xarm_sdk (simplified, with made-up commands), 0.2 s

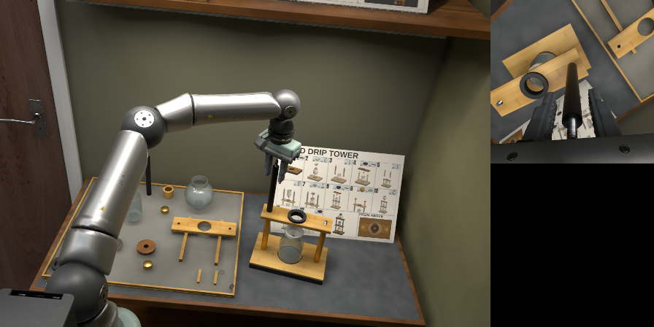R 520 -396 1106, 0 0 -100, 55 83 0, 34. Base. Camera -553 -290 1910, 81 -2 -59, 4 -100 8
arm.set_servo_cartesian([520.3, -395.9, 1106.5, -180.0, 0.1, 146.5])
arm.set_gripper_position(266)
base.move(0.0, 0.0, 0.0)

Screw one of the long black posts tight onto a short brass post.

arm.set_servo_cartesian([520.2, -395.9, 1106.5, -180.0, 0.1, 157.5])
base.move(0.0, 0.1, 0.0)
